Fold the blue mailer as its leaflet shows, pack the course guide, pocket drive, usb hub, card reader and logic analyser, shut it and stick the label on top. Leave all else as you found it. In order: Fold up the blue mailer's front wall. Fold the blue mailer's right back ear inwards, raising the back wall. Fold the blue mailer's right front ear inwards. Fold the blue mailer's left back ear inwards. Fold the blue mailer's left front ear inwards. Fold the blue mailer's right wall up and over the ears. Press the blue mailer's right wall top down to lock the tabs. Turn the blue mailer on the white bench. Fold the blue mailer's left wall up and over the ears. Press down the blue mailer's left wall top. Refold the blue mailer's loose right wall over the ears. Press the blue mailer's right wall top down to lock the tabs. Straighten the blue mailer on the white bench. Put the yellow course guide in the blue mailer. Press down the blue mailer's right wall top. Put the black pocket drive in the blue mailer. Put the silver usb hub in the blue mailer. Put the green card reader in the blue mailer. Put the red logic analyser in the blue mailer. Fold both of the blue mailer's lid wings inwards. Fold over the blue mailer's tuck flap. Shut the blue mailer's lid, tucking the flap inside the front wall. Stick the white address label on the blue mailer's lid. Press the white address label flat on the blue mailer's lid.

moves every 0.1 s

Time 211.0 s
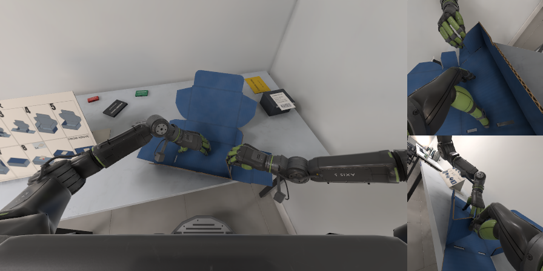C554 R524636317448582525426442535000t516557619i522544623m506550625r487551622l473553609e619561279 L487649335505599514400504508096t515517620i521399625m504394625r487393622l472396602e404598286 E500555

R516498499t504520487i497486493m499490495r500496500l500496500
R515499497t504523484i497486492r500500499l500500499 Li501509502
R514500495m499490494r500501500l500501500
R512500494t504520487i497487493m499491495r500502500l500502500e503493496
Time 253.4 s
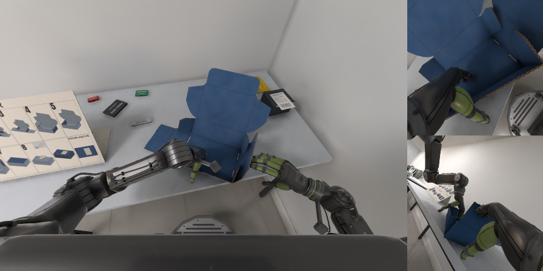C554 R546629302430560538447420529096t515488623i521606624m504607625r488606622l472605602e595607208 L493645315498598480464481409096t516512623i521396625m504392625r488393621l472397603e413610279 E500555

Ri500501500
Ri500499500
Ri500497501
Ri500497501 Lm501496500
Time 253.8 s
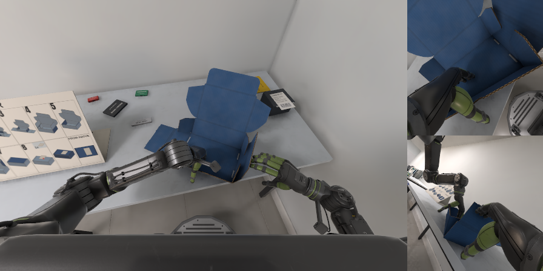C554 R546629303429560538448420529096t515488623i521604624m504607625r488606622l472605602e595607208 L493645315498598480464481409096t516512623i521396625m504392625r488393621l472397603e413610279 E500555

Ri500497501 Lm500497500
R498501502i500496501
Ri500502500
Ri500504499 Lm501497501
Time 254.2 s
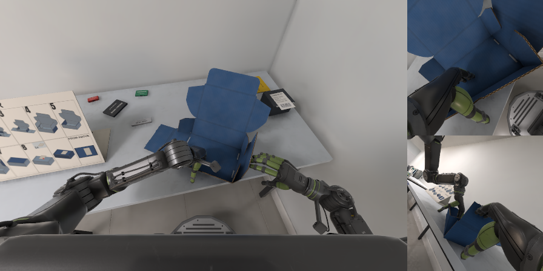C554 R546629303429560538448420529096t515488623i521603625m504606625r488606622l472605602e595607208 L493645315498598480464481409096t516512623i521396625m504392625r488393621l472397603e413610279 E500555

Ri500504499 Lm501498501
Ri500503499
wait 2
Ri500502499
Lm500498501
Ri499502499
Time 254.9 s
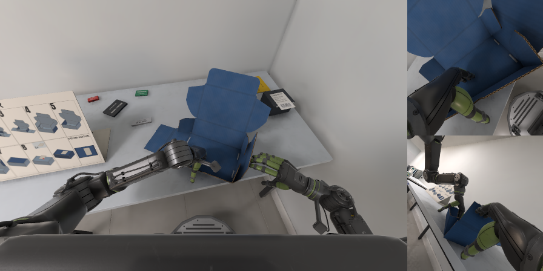C554 R546629303429560538448420529096t515488623i521605624m504606625r488606622l472605602e595607208 L493645315498598480464481409096t516512623i521396625m504393625r488393621l472397603e413610279 E500555

Ri499502499 L498506499
hold
Lm500498500
hold
Ri501500500
Ri500498501
Ri500496501 Lm501499500
Ri500495501 Lm501499501
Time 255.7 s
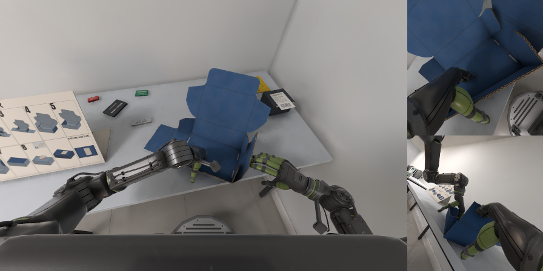C554 R546629303429560538448420529096t515488623i521603625m504606625r488606622l472605602e595607208 L493645315498598480464481409096t516512623i521396625m504393625r488393621l472397603e413609279 E500555

Ri500495501
Ri500502500
Ri500504500
Ri500504499 Lm500499501
Ri500503499
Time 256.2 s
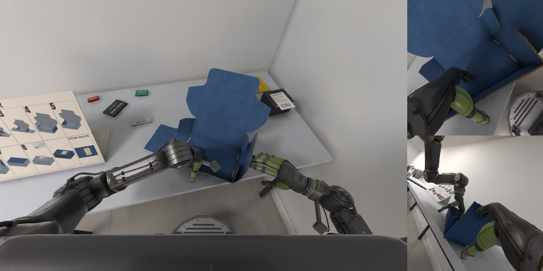C554 R546629303429560538448420529096t515488623i521604625m504606625r488606622l472605602e595607208 L493645315498598480464481409096t516512623i521396625m504394625r488393621l472397603e413609279 E500555

R499499501
Ri501503499
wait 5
Ri500501499
hold
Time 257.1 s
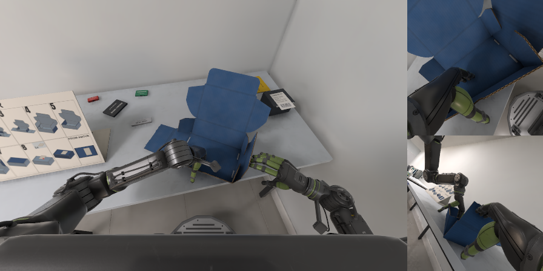C554 R546629303429560538448420529096t515488623i521606624m504606625r488606622l472605602e595607208 L493645315498598480464481409096t516512623i521396625m504394625r488393621l472397603e413609279 E500555

Ri500499500
Ri500498501
Ri499496502
Ri499493502
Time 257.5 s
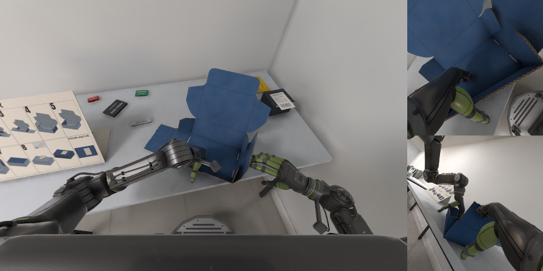C554 R546629303429560538448420529096t515488623i521603625m504606625r488606622l472605602e595607208 L493645315498598480464481409096t516512623i521396625m504394625r488393621l472397603e413609279 E500555

hold
Ri501500500 Lm500499501
Ri501506499
Ri500506499
Ri500503499
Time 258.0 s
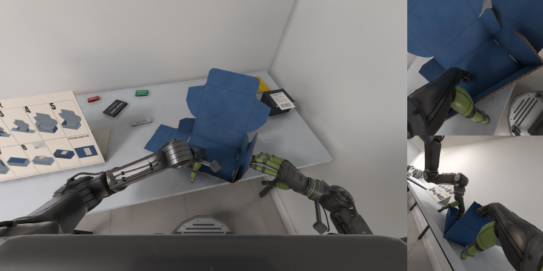C554 R546629303429560538448420529096t515488623i521604625m504606625r488606622l472605602e595607208 L493645315498598480464481409096t516512623i521396625m504394625r488393621l472397603e413609279 E500555

Ri500502499
Ri500503499
Ri500503499
hold
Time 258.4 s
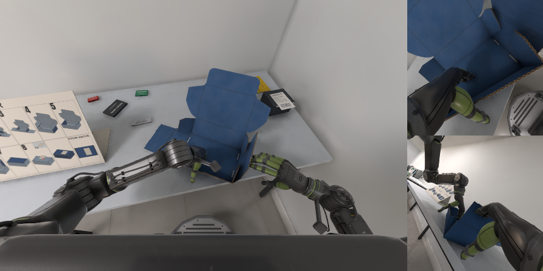C554 R546629303429560538448420529096t515488623i521605625m504606625r488606622l472605602e595607208 L493645315498598480464481409096t516512623i521396625m504394625r488393621l472397603e413609279 E500555

hold
Ri500502499
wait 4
Ri500502499
hold
hold
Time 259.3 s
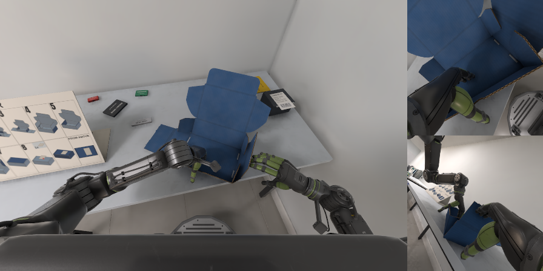C554 R546629303429560538448420529096t515488623i521606624m504606625r488606622l472605602e595607208 L493645315498598480464481409096t516512623i521396625m504394625r488393621l472397603e413609279 E500555

hold
Ri500501500
Ri500499500
Ri500497501
Ri500496501
Ri500495502
Ri500495502
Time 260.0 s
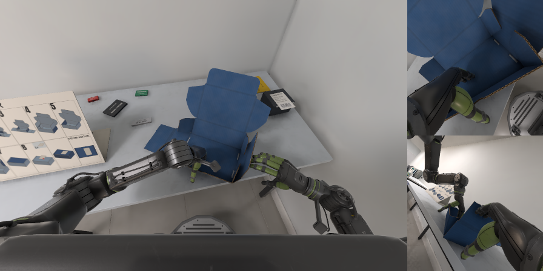C554 R546629303429560538448420529096t515488623i521601625m504606625r488606622l472605602e595607208 L493645315498598480464481409096t516512623i521396625m504394625r488393621l472397603e413609279 E500555

Ri500502500
Ri500505499
hold
Ri500503499
hold
Ri500503499
hold
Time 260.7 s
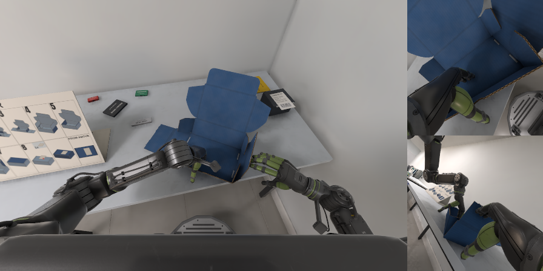C554 R546629303429560538448420529096t515488623i521605624m504606625r488606622l472605602e595607208 L493645315498598480464481409096t516512623i521396625m504394625r488393621l472397603e413609279 E500555

Ri500502499
Lm499499500
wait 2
Lm500499501
Ri500503499
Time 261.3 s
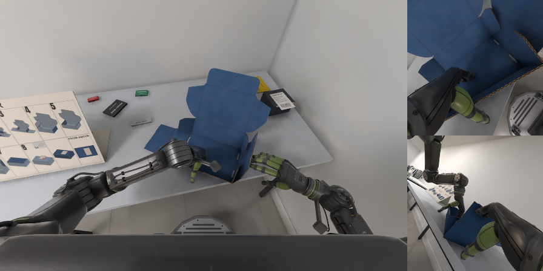C554 R546629303429560538448420529096t515488623i521603625m504606625r488606622l472605602e595607208 L493645315498598480464481409096t516512623i521396625m504393625r488393621l472397603e413609279 E500555

R494496504499498497500
R487492509498495495500e511499514
R483492511497494494500
R484494510497495494500
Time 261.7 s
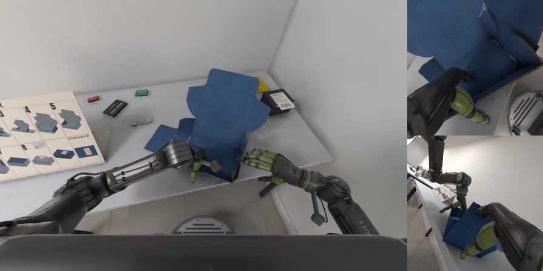C554 R541627306431566531440425527096t515488623i521606624m504606625r488606622l472605602e599607213 L493645315498598480464481409096t516512623i521396625m504393625r488393621l472397603e413609279 E500555

R489496506498497495500 Lm500499501
hold
Rm500501500 Lm500499501
hold
hold
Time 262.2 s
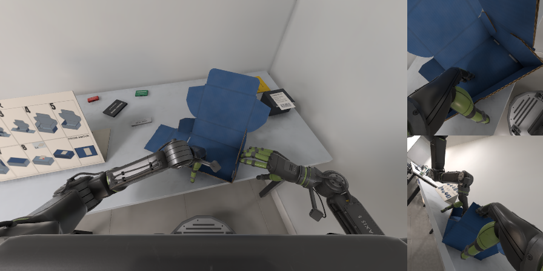C554 R539626307433568530438427527096t515488623i521606624m504606625r488606622l472605602e601606216 L493645315498598480464481409096t516512623i521396625m504394625r488393621l472397603e413609279 E500555

Rm500502500 Lm500499501
hold
Lt501494502m500499502
Lt503477502
Lt504465502
Lt504461500
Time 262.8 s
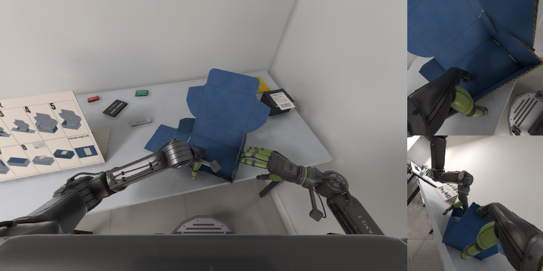C554 R539626307433568530438427527096t515488623i521606624m504606625r488606622l472605602e601606216 L493645315498598481464481409081t518491626i521396625m504394626r488393621l472397603e413609279 E500555

Lt503465496
Lt503467492
Lt503469489
Lt503477491
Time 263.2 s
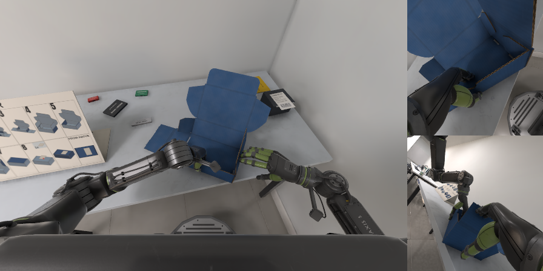C554 R539626307433568530438427527096t515488623i521606624m504607625r488606622l472605602e601606216 L493645315498598481464481409047t521456622i521396625m504391626r488393621l472397603e413609279 E500555

Lt501488494
hold
hold
Lt494527506
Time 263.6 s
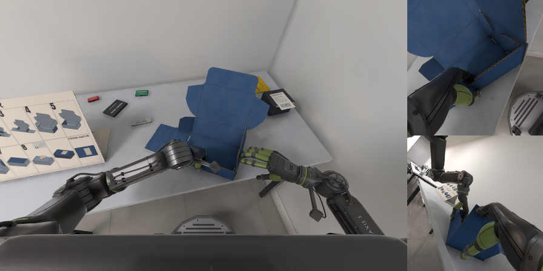C554 R539626307433568530438427527096t515488623i521606624m504607625r488606622l472605602e601606216 L493645315498598481464482409044t522451620i521396625m504388625r488393621l472397603e413610279 E500555

Rm500500499 Lt494527506
Lt494527505
Lt499505501
Lt501493499
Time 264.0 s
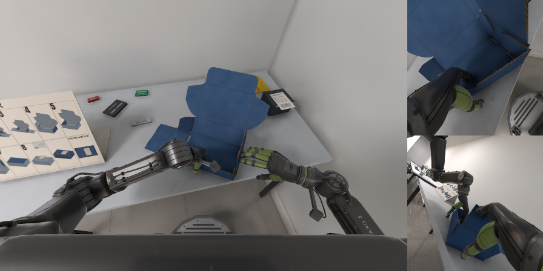C554 R539626306433568530438427527096t515488623i521606624m504607624r488606622l472605602e601606216 L493645315498598481464482409068t516476626i521396625m504389625r488393621l472397603e413609279 E500555

Lt502490499
Lt502493499
Rm500500501
hold
Lt500499500
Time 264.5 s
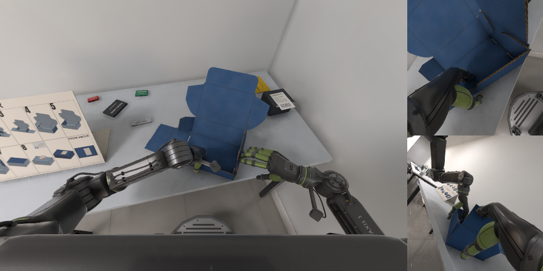C554 R539626307433568530438427527096t515488623i521606624m504607625r488606622l472605602e601606216 L493645315498598481464482409059t518467625i521396625m504389625r488393621l472397603e413609279 E500555

hold
R498500501
R493500502499499499500
R487499505498498497500
R485501506498498495500
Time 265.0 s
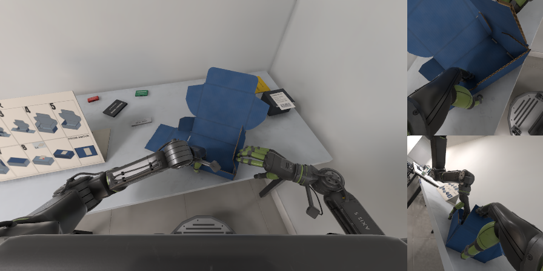C554 R536626308434570527435429527096t515488623i521606624m504605626r488606622l472605602e602606219 L493645315498598481464482409059t518467625i521396625m504389625r488393621l472397603e413609279 E500555

R486503506498498495500
R487505506498497496500
R489506506498497495500
R492505504499497496500
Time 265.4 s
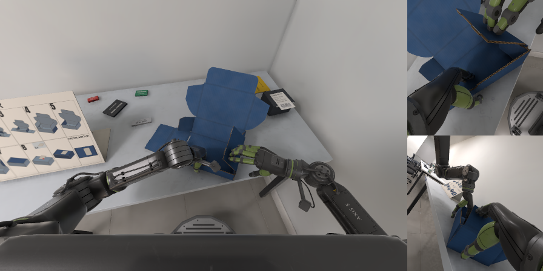C554 R532629310438575523430434526096t515488623i521606624m504606625r488606622l472605602e604606225 L493645315498598481464482409059t518467625i521396625m504389625r488393621l472397603e413609279 E500555

Rm500501500
hold
hold
Rm501501500 L498502497
L498497497
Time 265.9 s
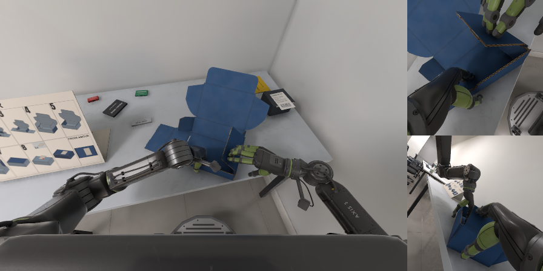C554 R532629310438575523429434526096t515488623i521606624m504606625r488606622l472605602e604606226 L493645315498598480464481409059t518467625i521396625m504389626r488393621l472397603e413609279 E500555

L499486498
L499474500498501501500
L497465502501504501500
R499499500m500499500 L496465503503507501500
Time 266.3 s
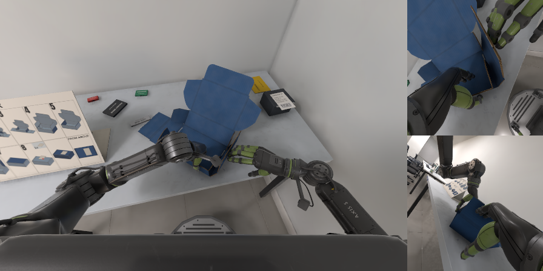C554 R531629310438575522429434526096t515488623i521606624m505607625r488606622l472605602e604606226 L492636315496598479462479410057t518467625i521396625m504392627r488393621l472397603e414607283 E500555

L496477502503505501500
L498492500501502501500
hold
hold
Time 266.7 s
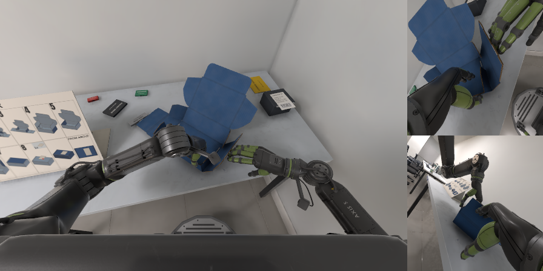C554 R531629310438575522429434526096t515488623i521606624m505607625r488606622l472605602e604606226 L491630315494598482458481411057t518467625i521396625m504392627r488393621l472397603e414605286 E500555

L498486503502505500500t497516500i500512501m500513499r500513500l500510505
L495474506505509501500
L492479509506513501500i500511499m500509498r500512500l500510504
L490490509507516501500i501509499m500510499r500512500l500511502
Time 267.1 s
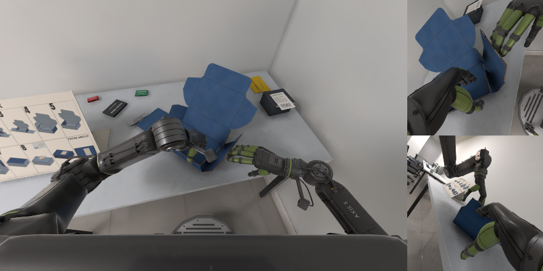C554 R531629310438575522429434526096t515488623i521606624m505607625r488606622l472605602e604606226 L490623318491599488448485416059t515481625i520409626m504405626r488406621l472407608e412601289 E500555

L489496509507517501500i501511500m500511500r500512500l500512501
L489497509507517501500i500512500m500512500r500512500l500507500
L489497509507517501500i500506500m500512500r500505500l500505500
L489497509507517501500i500504500m500505500r500505500
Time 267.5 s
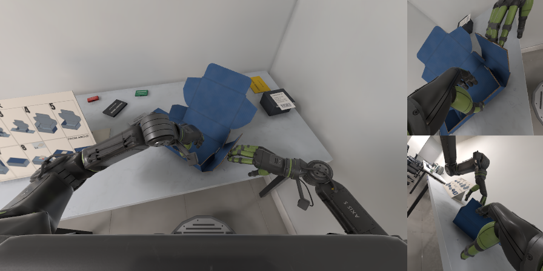C554 R531629310438575522429434526096t515488623i521606624m505607625r488606622l472605602e605606226 L485622323488599501428492431047t515483625i521422625m504419625r488420622l473419609e404597288 E500555

L489498509507517501500t500502500i500501500m500500499
L488498510507517500500t500495499i500504500m500500499
L488497510507517500500t500500499i499500500m500501500
L488496510507516501500t500495499i500502500m500502500
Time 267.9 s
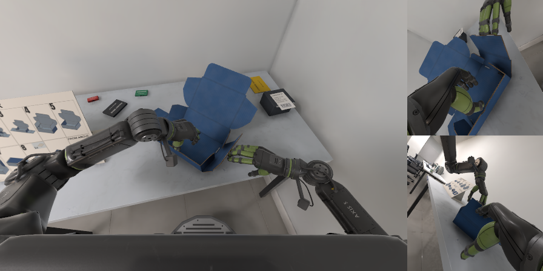C554 R531629310438575522429434526096t515488623i521606624m505607625r488606622l472605602e605606226 L481621328489598515413497451042t515480624i521424625m504421625r488423622l473421609e396592285 E500555

L489496509507516501500t500502500i500499500m500502500
L489496509507517500500m500502500
L489497509507517500500
L489498511507517500500
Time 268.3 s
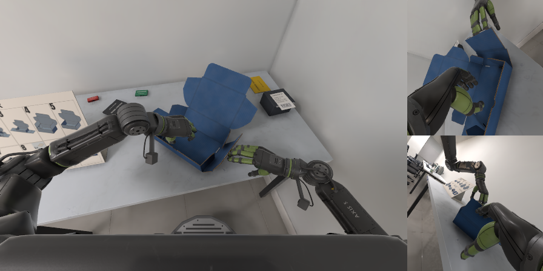C554 R531629310438575522429434526096t515488623i521606624m505607625r488606622l472605602e605606226 L476620333493596527404500473043t515482624i521423625m504424625r488423622l473421609e390587283 E500555

L490500513507517498500
L490502515506517496500
L490502515506517494500
L490502515506516494500
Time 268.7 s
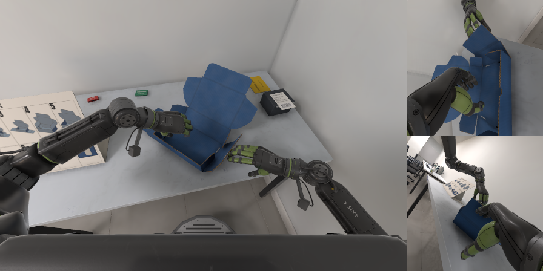C554 R532629310438575522429434526096t515488623i521606624m505607625r488606622l472605602e605606226 L473620339506593536400507499043t515482624i521423625m504424625r488423622l473421609e386583280 E500555

L490502516506516495500
Rr499501499 L490502516506517495500
L491501516507517495500e503501504
Rr500501500 L491502516507517495500
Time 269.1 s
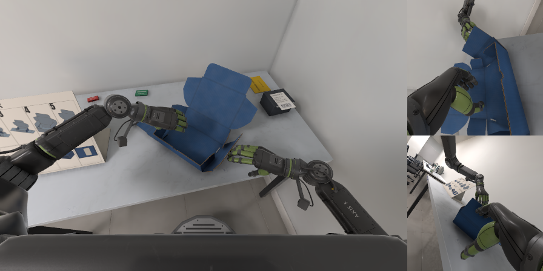C554 R532629310438575522429434526096t515488623i521606624m505607625r487607621l472605602e605606226 L469621347522588541404514523043t515482624i521423625m504424625r488423622l473421609e386583281 E500555

L491501517506517495500
L491502517506517494500
L491507522505515495500
L492511524503513496500
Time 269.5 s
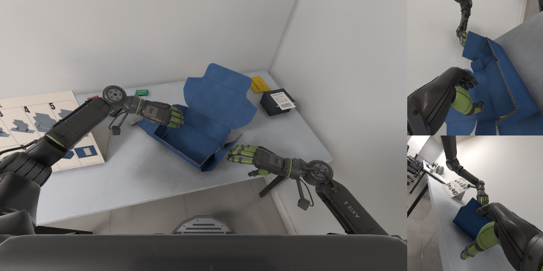C554 R532629310438575522429434526096t515488623i521606624m505607625r488607622l472605602e605606226 L466623355539582540414518547043t515482624i521423625m504424625r488423622l473421609e392586285 E500555

L496507516502508497500
L499502505
hold
hold
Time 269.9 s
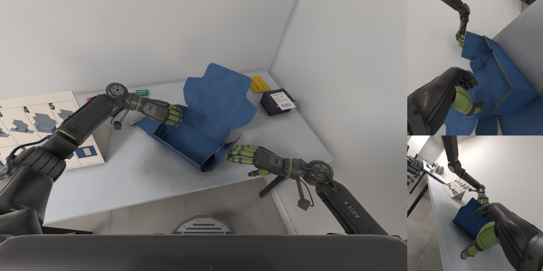C554 R532629310438575522429434526096t515488623i521606624m505607625r488607622l472605602e605606225 L465625359545581539418520553043t515482624i521423625m504424625r488423622l473421609e396587288 E500555

hold
hold
L499497501497493503500
L498494503495487506500
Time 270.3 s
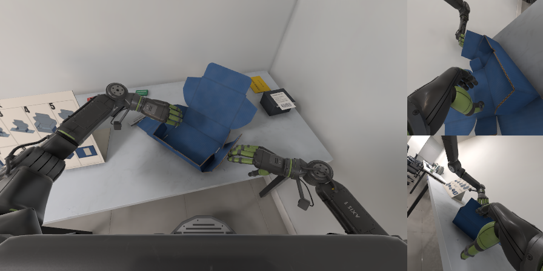C554 R532629310438575522429434526096t515488623i521606624m505607625r488607622l472605602e605606226 L465625359542582539415519550043t515482624i521423625m504424625r488423622l473421609e395587288 E500555

L497493503494484507500
L497493502494483507500e490488499
L497493502494483507500
L497494503494484507500
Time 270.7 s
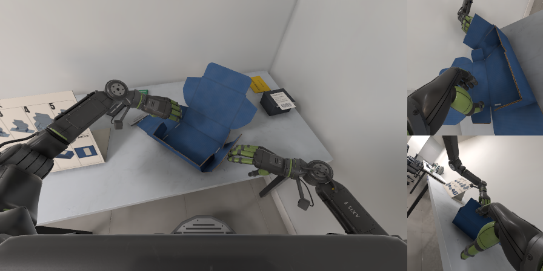C554 R532629310438575522429434526096t515488623i521606624m505607625r488607622l472605602e605606226 L463623361523589539404513526043t515482624i521423625m504424625r488423622l473421609e391582288 E500555

L497494503494484506500
L497494503494484507500
L497494503494484507500
L497494503494484506500
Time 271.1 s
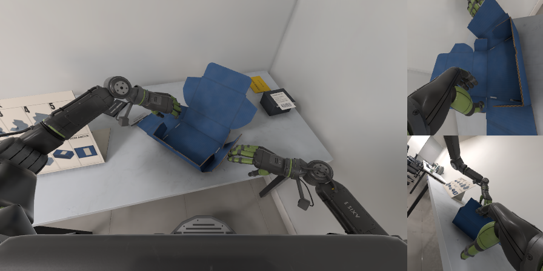C554 R532629310438575522429434526096t515488623i521606624m505607625r488607622l472605602e605606226 L461621363505594534400504502043t515482624i521423625m504424625r488423622l473421609e391578290 E500555

L497496503493484503500
L498498503493484500500
L498498504493483498500
L498498504493483498500
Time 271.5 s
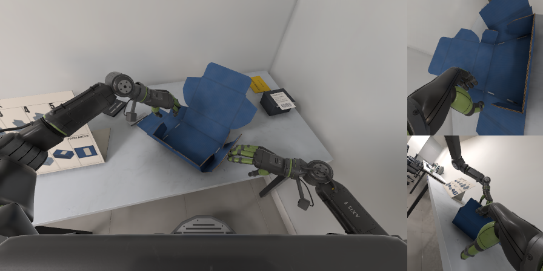C554 R532629310438575522429434526096t515488623i521606624m505607625r488607622l472605602e605606226 L460620364496597524403502477043t515482624i521423625m504424625r488423622l473421609e391576291 E500555

L498499504492483498500
L498499504492483498500e502496503
L497499504493483497500
L497498504493483497500
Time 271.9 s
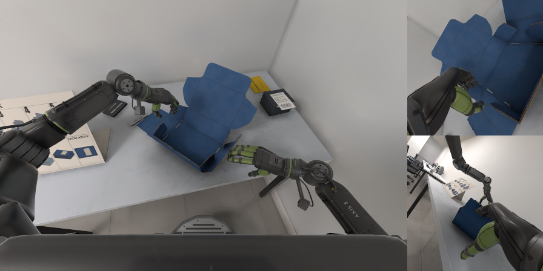C554 R532629310438575522429434526096t515488623i521606624m505607625r488607622l472605602e605606226 L458620366495599511412501453043t515482624i521423625m504424625r488423622l473421609e392576293 E500555

L497498504493483498500
L498498504493484498500
L497499504493484498500
L497499504493483498500
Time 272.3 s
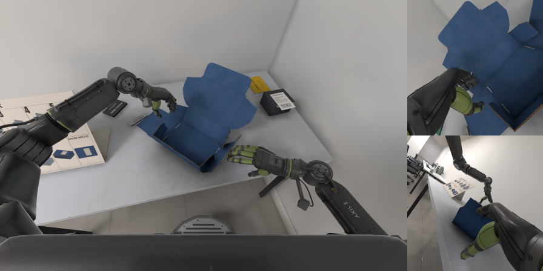C554 R532629310438575522429434526096t515488623i521606624m505607625r488607622l472605602e605606226 L457620367497600499426497433043t515482624i521423625m504424625r488423622l473421609e393575294 E500555

L497498504492483497500
L497499503492483497500
L496499504493483498500
L496500504493484498500
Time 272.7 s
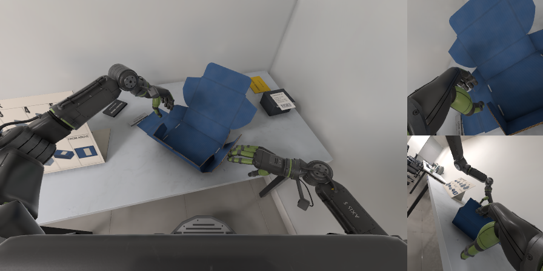C554 R532629310438575522429434526096t515488623i521606624m505607625r488607622l472605602e605606226 L456620369503599487445491417043t515482624i521423625m504424625r488423622l473421609e395575295 E500555

L496500505494484496500
L496501506495483495500
L496503506496483494500
L495504506498484493500e498502497
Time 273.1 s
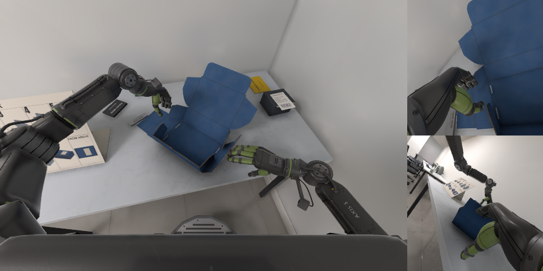C554 R532629310438575522429434526096t515488623i521606624m505607625r488607622l472605602e605606225 L455621372514597481466487407043t515482624i521423625m504424625r488423622l473421609e396576296 E500555

L494505507498484492500
L493505507498483492500
L494505507498483492500
L494505508498483492500
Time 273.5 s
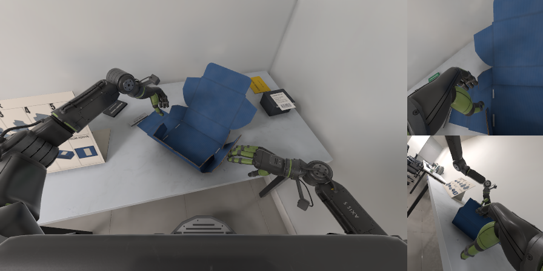C554 R532630310438575522429434526096t515488623i521606624m505607625r488607622l472605602e605606225 L453624375530594484489486402043t515482624i521423625m504424625r488423622l473421609e395578294 E500555

L495505508498484492500
L496505507499484493500
L495505507499483493500
L495504507498483492500
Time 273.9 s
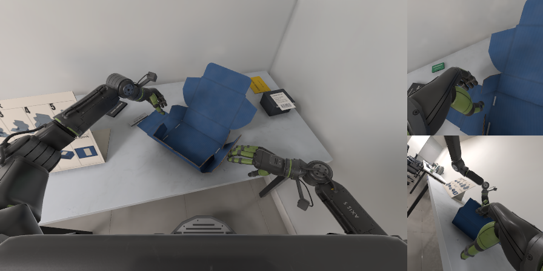C554 R532630310438575522429434526096t515488623i521606624m505607625r488607622l472605602e605606225 L452626379543590491511484402043t515482624i521423625m504424625r488423622l473421609e395581292 E500555

L495505506498483492500
L496504506498483492500
L496505506498484492500
L496505506498485493500
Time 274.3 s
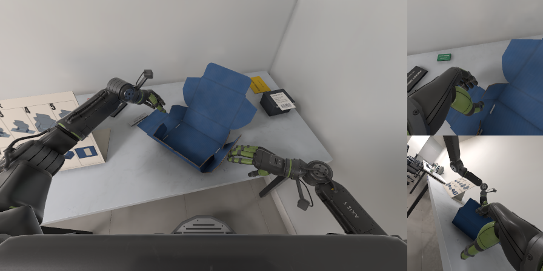C554 R532630310438575522429434526096t515488623i521606624m505607625r488607622l472605602e605606225 L450628383555583500533478408043t515482624i521423625m504424625r488423622l473421609e396584291 E500555

L497503504499490496500
hold
hold
hold
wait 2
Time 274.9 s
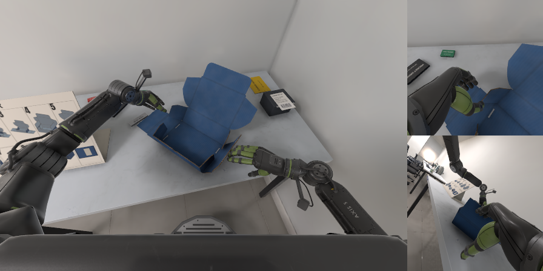C554 R532630310438575522429434526096t515488623i521606624m505607625r488607622l472605602e605606225 L450629384558581504540476412043t515482624i521423625m504424625r488423622l473421609e397586291 E500555

L500497498
Le497497501
hold
hold
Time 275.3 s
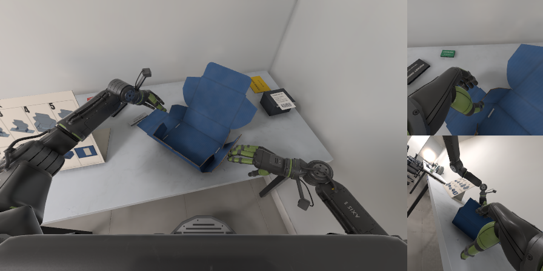C554 R532629310438575522429434526096t515488623i521606624m505607625r488607622l472605602e605606226 L450628384558581504540476412043t515482624i521423625m504424625r488423622l473421609e396584291 E500555

hold
hold
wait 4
L506506498
L512514497
